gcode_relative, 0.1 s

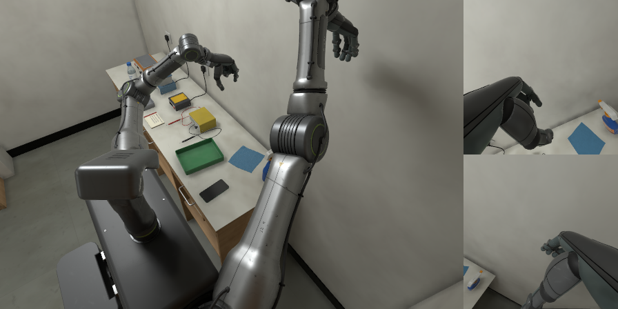R 700 122 1628, 0 0 -100, 100 0 0, 114, tips 18 -13 147, 25 124 148, 5 125 149, -15 125 145, -33 123 122. L 615 519 1378, 16 -7 -99, -98 -9 -15, 35, tips 18 -19 148, 18 -92 149, 7 -52 89, -12 -48 79, -26 -47 71. Camera 76 -340 2038, 35 57 -74, 83 -56 -3

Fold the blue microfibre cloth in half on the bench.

T2 G91 G1 X9.7 Y1.9 Z-20.9 A0.0 B0.4 C1.2 S35.2
